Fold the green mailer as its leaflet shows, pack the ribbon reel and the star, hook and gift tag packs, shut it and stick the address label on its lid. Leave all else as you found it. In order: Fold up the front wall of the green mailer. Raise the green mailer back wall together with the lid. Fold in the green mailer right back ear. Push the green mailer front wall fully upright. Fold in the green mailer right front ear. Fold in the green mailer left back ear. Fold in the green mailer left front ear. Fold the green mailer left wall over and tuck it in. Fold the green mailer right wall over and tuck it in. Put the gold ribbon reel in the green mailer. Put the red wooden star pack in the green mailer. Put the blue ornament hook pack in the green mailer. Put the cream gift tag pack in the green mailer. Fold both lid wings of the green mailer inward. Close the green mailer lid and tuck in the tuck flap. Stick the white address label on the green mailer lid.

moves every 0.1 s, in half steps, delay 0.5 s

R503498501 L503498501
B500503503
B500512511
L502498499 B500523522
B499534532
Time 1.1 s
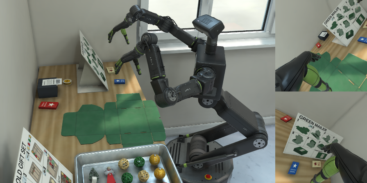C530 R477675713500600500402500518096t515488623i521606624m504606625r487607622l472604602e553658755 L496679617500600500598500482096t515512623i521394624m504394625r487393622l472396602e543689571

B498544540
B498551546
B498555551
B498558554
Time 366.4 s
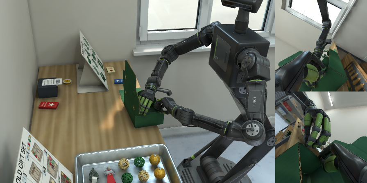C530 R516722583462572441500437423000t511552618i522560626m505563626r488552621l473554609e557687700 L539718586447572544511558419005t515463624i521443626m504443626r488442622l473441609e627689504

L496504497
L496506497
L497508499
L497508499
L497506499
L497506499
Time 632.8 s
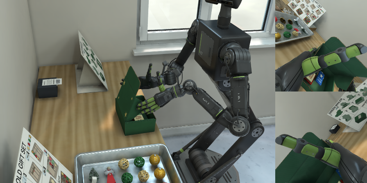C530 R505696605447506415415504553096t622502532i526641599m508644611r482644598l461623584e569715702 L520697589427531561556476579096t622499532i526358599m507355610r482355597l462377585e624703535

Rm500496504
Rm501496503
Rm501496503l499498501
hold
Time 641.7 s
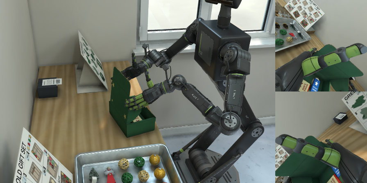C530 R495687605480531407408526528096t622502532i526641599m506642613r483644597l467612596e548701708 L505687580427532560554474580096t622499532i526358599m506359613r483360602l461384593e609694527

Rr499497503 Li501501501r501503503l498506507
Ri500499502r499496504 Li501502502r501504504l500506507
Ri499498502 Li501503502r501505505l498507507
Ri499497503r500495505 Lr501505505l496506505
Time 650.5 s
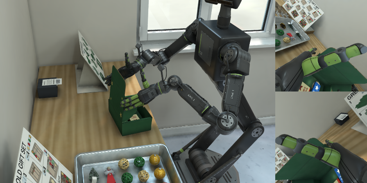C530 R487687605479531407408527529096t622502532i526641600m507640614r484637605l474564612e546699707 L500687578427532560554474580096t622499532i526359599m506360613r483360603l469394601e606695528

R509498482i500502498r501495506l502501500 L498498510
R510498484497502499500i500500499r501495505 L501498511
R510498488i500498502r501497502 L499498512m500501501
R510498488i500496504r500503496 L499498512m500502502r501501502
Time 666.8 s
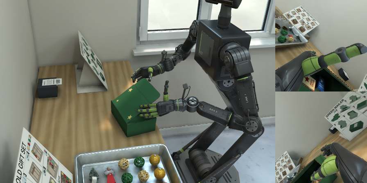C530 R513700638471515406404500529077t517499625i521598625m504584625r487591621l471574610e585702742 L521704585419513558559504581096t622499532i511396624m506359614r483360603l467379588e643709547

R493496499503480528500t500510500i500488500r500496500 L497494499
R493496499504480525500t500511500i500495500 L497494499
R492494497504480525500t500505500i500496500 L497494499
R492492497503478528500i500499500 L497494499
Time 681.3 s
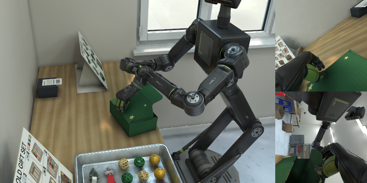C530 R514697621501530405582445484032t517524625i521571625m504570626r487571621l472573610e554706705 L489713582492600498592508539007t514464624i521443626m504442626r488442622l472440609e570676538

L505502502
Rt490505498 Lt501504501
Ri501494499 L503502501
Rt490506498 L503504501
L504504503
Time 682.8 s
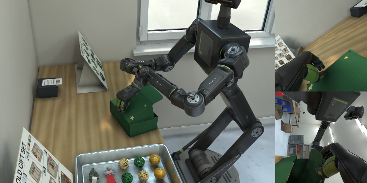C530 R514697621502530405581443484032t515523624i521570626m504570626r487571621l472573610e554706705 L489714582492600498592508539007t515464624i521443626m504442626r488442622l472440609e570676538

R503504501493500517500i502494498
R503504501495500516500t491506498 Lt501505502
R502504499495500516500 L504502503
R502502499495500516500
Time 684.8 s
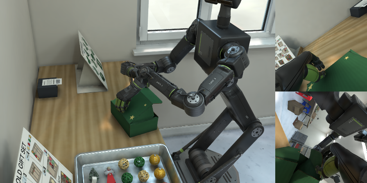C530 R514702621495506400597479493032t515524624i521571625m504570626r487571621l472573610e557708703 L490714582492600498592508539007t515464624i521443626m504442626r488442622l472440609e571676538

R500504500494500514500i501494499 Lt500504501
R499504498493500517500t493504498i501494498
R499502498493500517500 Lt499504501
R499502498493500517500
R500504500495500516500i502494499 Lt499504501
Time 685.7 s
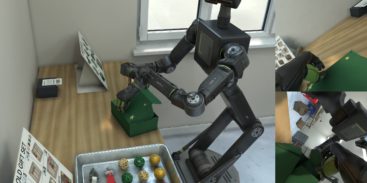C530 R514703621495499400599490495032t515524624i521570625m504570626r487571621l472573610e557708703 L490714582492600498592508539007t516464624i521443626m504442626r488442622l472440609e571677538

R500502500493500517500i500494499
R499504498493500517500
R499504498495500516500
R499502498495500516500e497500490
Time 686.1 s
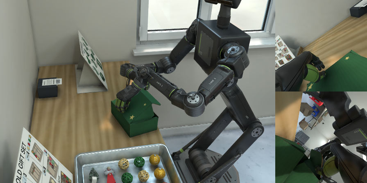C530 R513705621495493400600501495032t515524624i522570625m504570626r487571621l472573610e556708702 L490714582492600498592508539007t516464624i521443626m504442626r488442622l472440609e571677538

R497502499493500517500t493504500 Lt498504501
R497502499493500517500
R497502499493500517500
R499502498493500517500
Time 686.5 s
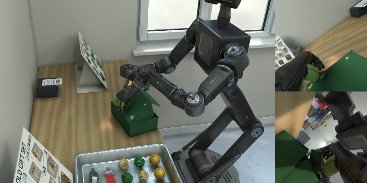C530 R513706621497487401599511495032t515523624i521570625m504570626r487571621l472573610e556708701 L490714582492600498592508539007t515464625i521443626m504442626r488442622l472440609e571677538

R498502496495500516500
R498500496495500516500t494504498i500494498 Lt498504500
R496500497493500517500
R496502497493500517500
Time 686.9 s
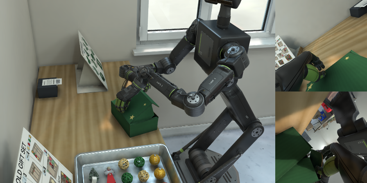C530 R512706621499482402598521495032t515523625i521570626m504570626r487571621l472573610e556708700 L490714582492600498592508539006t515464625i521443626m504442626r488442622l472440609e571677538

R497502499495500516500
R497502499494500514500 Lt499504501
R500500500496502511500
hold
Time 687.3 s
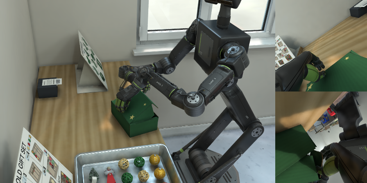C530 R511707620501476403595531494032t515524625i521570625m504570626r487571621l472573610e555708699 L490714582492600498592508539006t515464624i521443626m504442626r488442622l472440609e571677538

Ri502495500
hold
R500496500501500502500 Lt500505502
R503494501505500493500t491504498i502495499
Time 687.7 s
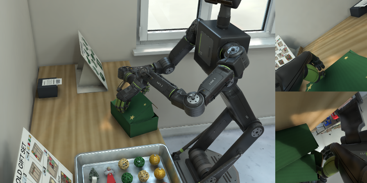C530 R510708620504472404592539492032t517523625i520570625m504570626r487571621l472573610e554707698 L490714582492600498592508539006t514463624i521443626m504442626r488442622l472440609e571677538

R508492503510502484500
R511490504512502480500
R511488504512500480500 Lt501505501
R508488503512500480500
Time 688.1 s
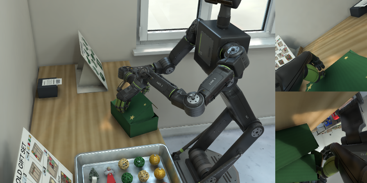C530 R511708620504472404591540492032t517523625i521570625m504570626r487571621l472573610e555707698 L490714582492600498592508539006t514463624i521443626m504442626r488442622l472440609e571677538

R506488504512502479500t493503499
R506490504512502479500i500496499 Lt499503501
R507488505512500479500
R507488505512500479500
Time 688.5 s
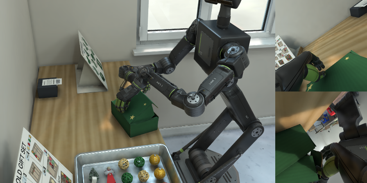C530 R512707620500479402596527494032t515523624i522570625m504570626r487571621l472573610e555708699 L490714582492600498592508539007t515464625i521443626m504442626r488442622l472440609e571677538

R506488504512502480500t495503500 Lt499502500
R506488504512502480500t496503500 Lt499501500
R505488502513500478500t497503500i500497500
R505488502513500478500 Lt499501500
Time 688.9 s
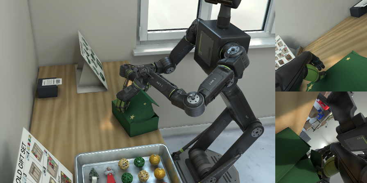C530 R513705620497488401599511495031t513524624i522569625m504570626r487571621l472573610e556708701 L490714582492600498592508539008t516465625i521443626m504442626r488442622l472440609e571677538

R504488500512500479500i499498500
R504488500512500479500t499502499
R504488500512500479500 Lt499500500
Rt501501499i500498499 Lt500500499
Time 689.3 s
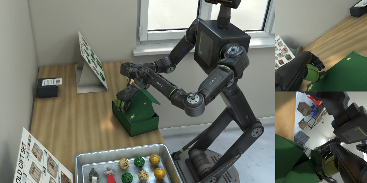C530 R513703621495497400600496495031t512524624i522569625m504570626r487571621l472573610e556708703 L490714582492600498592508539008t515465625i521443626m504442626r488442622l472440609e571677538

Rt501501500
R502498499500500500500t501501500 Lt500499500
Rt501501501i501499500
Rt502501500
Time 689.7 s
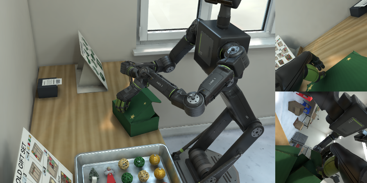C530 R514701621495508400597477494030t512524624i521569626m504570626r487571621l472573610e556707704 L490714582492600498592508539008t515465625i521443626m504442626r488442622l472440609e571677538

R501498502503500496500t502500500 L502498499503500501500
R501498502506500490500i500499500 L502498499507498501500
R500496500510502484500t501499500i499500500 L503498496512498501500
R500496500512502479500t500499500 L503496496514498502500
R501496502511500477500 L501496497516498501500
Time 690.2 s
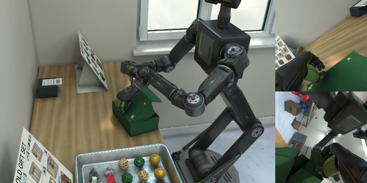C530 R514701621496510401596474493030t513524624i521569625m504570626r487571621l472573610e556707704 L490714582492600498592508539007t515465625i521443626m504442626r488442622l472440609e571677538

R501494502511500477500t500499500 L501498497516498501500
R499494503512500476500i501500500 L501500497517498503500
R498496505511500477500 L504500498517498503500
R496496513507502483500 L503498496516498501500
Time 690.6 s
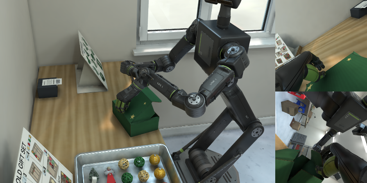C530 R514701621496514401595469492030t515525624i521569625m504570626r487571621l472573610e555707705 L490715582492600501592507540007t515464625i521443626m504442626r488442622l472440609e572677537

R492494524504502489500 L503500496516498501500
R490494534502502495500 L501500497516498501500
R488496538500504496500 L502500499516498501500
R488496539i500499500 L502498499517496503500
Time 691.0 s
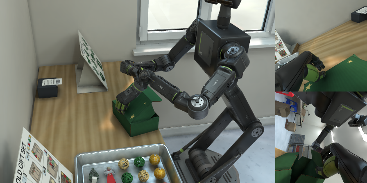C530 R514701621499523403588453488032t515524624i520570625m504570626r487571621l472573610e554706706 L490714582491599513591503541007t515464625i521443626m504442626r488442622l472440609e575679535

R492496538500506496500 L504498498517496503500
R501492529500512491500 L504498498512498501500
R511490521498518487500 L502500499507500501500
R522486521497520486500i500501500 L502500499505500502500
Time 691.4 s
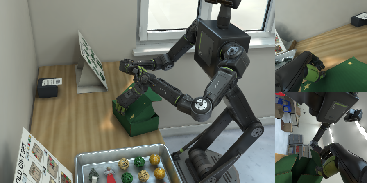C530 R512700626501528404581444485032t515523624i521570625m504570626r487571621l472573610e554705709 L490715581490596527590498543007t515464625i521443626m504442626r488442622l472440609e578680533

R526484520498522483500 Lt500501500
R530484519498522483500e561518528 L503498501500500500500
R531484518497520486500
R527484513496514488500
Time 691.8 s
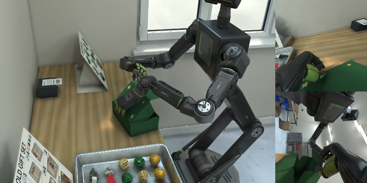C530 R510699634497528404578440480032t515523624i521570625m504570626r487571621l472573610e556705714 L490715581488592537589494545006t515463625i521443626m504442626r488442622l472440609e581681531

R519488511498510492500
R510492506
R505498502499502498500 Lt500501500
hold
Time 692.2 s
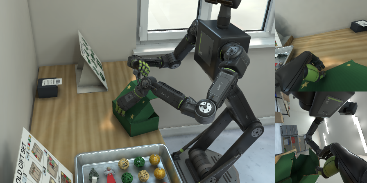C530 R514697638484528405565431469032t515523624i521570625m504570626r487571621l472573610e569709721 L490715581487591539589493544006t515463624i521443626m504442626r488442622l472440609e582682531

Lt501501500
hold
Re488486521
Re479472542
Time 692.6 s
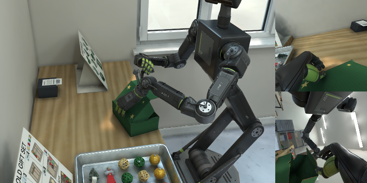C530 R518694640478528407558427464032t515523624i521571625m504570626r487571621l472573610e576710725 L490715581487591539589493544006t515463624i521443626m504442626r488442622l472440609e582681531

Re475464548
Re475462544 Lt499502501
Rt500497500i500502500m500503500r500503500l500502500e475460539
R506494499499504498500t500493500i500506500m500507500r500507500l500507500
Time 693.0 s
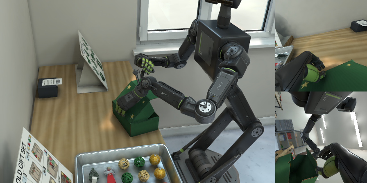C530 R518694640478528406558427465032t515523624i521571625m504570626r487571621l472573610e577710725 L490715581487591539589493544006t515464624i521443626m504442626r488442622l472440609e582681531

R512486501499508494500e509486522
R519478497499514489500
R522472495499520485500
R522470491498522483500 Lt499501500
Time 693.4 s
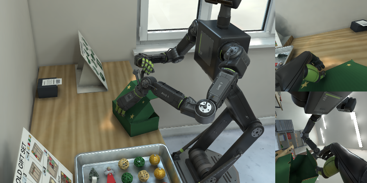C530 R518694640478528406558427465032t515523624i521571625m504570626r487571621l472573610e572703735 L490715581487591539589493544006t516464624i521443626m504442626r488442622l472440609e582682531

R521470489498524483500
R519474484498524483500
R517476480498524483500 Lt499502500
R514478475496522484500
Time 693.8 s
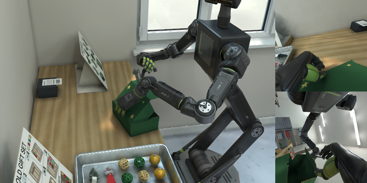C530 R520692640474529408552424462045t515517624i521576625m504577626r487577621l472579610e573699741 L490715581487591539589493544006t515464625i521443626m504442626r488442622l472440609e582682531

R512478470496522484500
R509478464498524483500
R505476462498524483500
R503478461497524481500
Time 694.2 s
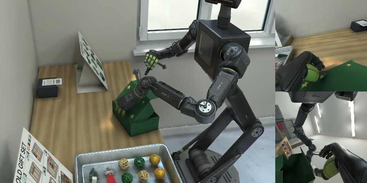C530 R523686638462532413534418455045t515517624i521577625m504577626r487578621l472580610e580698745 L490715581487591539589493544006t515463624i521443626m504442626r488442622l472440609e582682531

R501480457497524481500
R500484455498524483500
R497488454498524483500
R497494454498524483500
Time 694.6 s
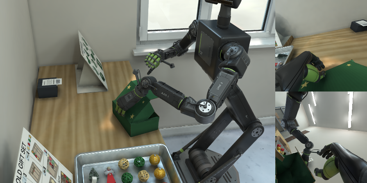C530 R525682631452536420515414452045t515517624i521577625m504577626r487578621l472580610e579697746 L490715581487591539589493544006t515464624i521443626m504442626r488442622l472440609e582682531

R496498453498524483500e468536422
R495500451498522483500
R491502451498522483500 Lt498501501
R490506449498524483500
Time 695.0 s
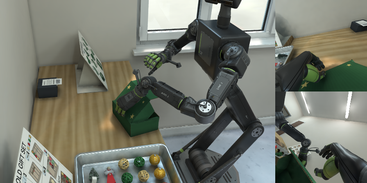C530 R525679624445541427497412452045t515517624i521577625m504577626r487578621l472580610e567695741 L490715581487591539589493544007t515464624i521443626m504442626r488442622l472440609e582682531

R492510448498524483500
R496514457500518487500
R497514472500512491500 Lt499502500
R500510487
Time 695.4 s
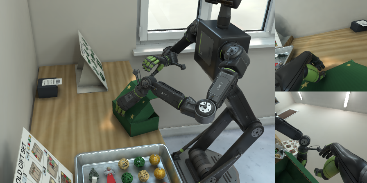C530 R523678614439548437477413456045t515517624i521577625m504577626r487578621l472580610e560703725 L490715581487591539589493544007t515464624i521443626m504442626r488442622l472440609e582682531

R501502497
hold
hold
hold
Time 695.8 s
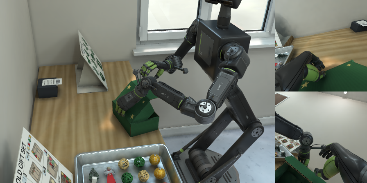C530 R521681603436556447459417463045t515517624i521577625m504577626r487578621l472580610e562711704 L490715581487591539589493544006t515463625i521443626m504442626r488442622l472440609e582682531

hold
hold
R502498504 Lt500503500
hold
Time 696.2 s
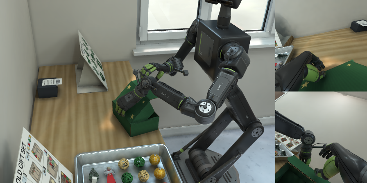C530 R520683600436557449455418464045t515517624i521577625m504577626r487578621l472580610e563712701 L490715581487591539589493544006t514463624i521443626m504442626r488442622l472440609e582682531

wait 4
L502500504
Lt500501501
L502502504
hold
Lt500502501
L502500504t500503501
hold
L502500504
Lt500504501
